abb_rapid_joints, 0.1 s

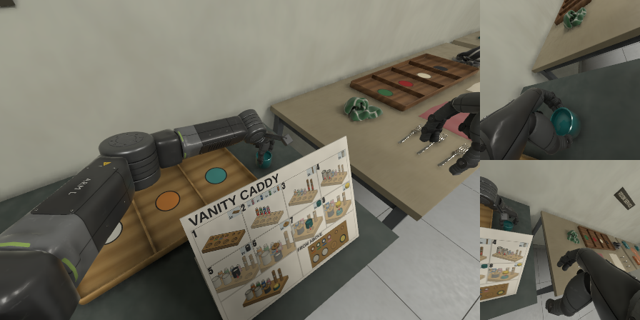R joints 105 64 -75 117 81 -84 45, 447 -253 337, 0 0 -100, 99 15 0, 66, tips 15 7 124, 23 87 126, 6 87 125, -10 40 66, -22 39 59. L joints 76 17 -86 60 53 -51 42, 661 79 49, 0 0 -100, -98 19 0, 50, tips 15 -15 124, 24 -79 125, 6 -80 125, -10 -40 59, -21 -40 53. Torso joints 302. Base. Head 14 43. Camera 90 19 596, 68 18 -71, 25 -97 -1
T_ROB_R: MoveAbsJ [104.7,64.1,-75.4,117.3,81.0,-84.1,44.7], vmax, fine, tool0;
T_ROB_R: g_MoveTo 65.6;
T_ROB_R: Set_thumb [15.0,6.6,124.3];
T_ROB_R: Set_index [23.4,87.3,125.6];
T_ROB_R: Set_middle [6.4,87.1,125.5];
T_ROB_R: Set_ring [-9.9,40.4,65.7];
T_ROB_R: Set_little [-21.6,39.1,59.4];
T_ROB_L: MoveAbsJ [75.9,17.5,-86.5,59.6,53.5,-50.9,41.6], vmax, fine, tool0;
T_ROB_L: g_MoveTo 49.5;
T_ROB_L: Set_thumb [15.0,-14.9,124.3];
T_ROB_L: Set_index [23.8,-78.9,125.1];
T_ROB_L: Set_middle [6.4,-80.0,125.1];
T_ROB_L: Set_ring [-10.0,-40.3,58.7];
T_ROB_L: Set_little [-21.2,-40.3,52.9];
Set_torso [302.5];
Set_base [0.0,0.0,0.0];
Set_head [14.3,43.1];

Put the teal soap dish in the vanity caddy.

T_ROB_R: MoveAbsJ [104.7,64.2,-75.4,117.4,80.9,-84.0,44.8], vmax, fine, tool0;
T_ROB_R: Set_thumb [14.8,6.4,124.3];
T_ROB_R: Set_index [23.3,87.4,125.6];
T_ROB_R: Set_middle [6.5,87.3,125.5];
T_ROB_R: Set_ring [-9.9,40.8,65.6];
T_ROB_R: Set_little [-21.6,39.4,58.7];
T_ROB_L: MoveAbsJ [79.2,18.6,-86.3,62.2,56.4,-53.6,40.3], vmax, fine, tool0;
T_ROB_L: g_MoveTo 34.5;
T_ROB_L: Set_thumb [16.2,-37.8,119.3];
T_ROB_L: Set_index [22.5,-66.9,123.3];
T_ROB_L: Set_middle [6.3,-67.8,122.3];
T_ROB_L: Set_ring [-10.0,-41.2,56.7];
T_ROB_L: Set_little [-20.8,-40.4,51.8];
Set_base [-0.1,0.0,0.0];
Set_head [14.1,43.1];
